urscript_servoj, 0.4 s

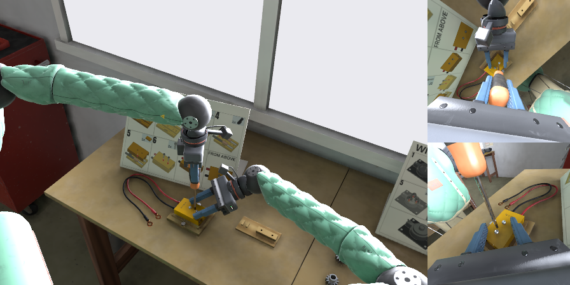R joints -65 113 60 118 164 -64 89, 582 -214 913, -39 83 -40, 91 42 0, 50. L joints 126 8 -98 100 -55 82 6, 579 -217 1066, -1 0 -100, -99 -16 1, 29. Torso joints 457. Base. Camera -182 -423 1858, 74 15 -65, 21 -98 1
servoj([-1.1393, 1.9797, 1.0488, 2.0590, 2.8563, -1.1210, 1.5537]) # right
rq_move(139) # right
servoj([2.2050, 0.1439, -1.7124, 1.7385, -0.9547, 1.4362, 0.0964]) # left
rq_move(187) # left
set_torso([0.457])
set_base([0.000, 0.000, 0.0000])

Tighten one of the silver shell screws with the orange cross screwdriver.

servoj([-1.1400, 1.9810, 1.0466, 2.0588, 2.8511, -1.1193, 1.5539]) # right
rq_move(140) # right
servoj([2.3723, 0.1081, -1.8846, 1.7433, -0.7995, 1.2971, 0.9808]) # left
rq_move(210) # left
set_base([0.000, 0.000, -0.0001])
